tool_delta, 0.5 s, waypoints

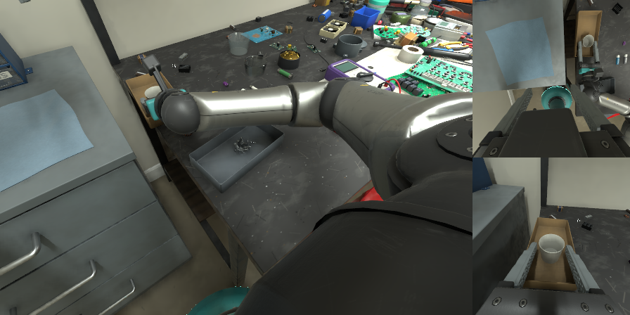R -199 335 461, -48 42 77, 85 0 53, 59. L -285 73 276, 0 100 0, 80 0 59, 80. Camera 376, 0 78 62, 100 0 0

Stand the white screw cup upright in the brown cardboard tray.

R527500459500500500500
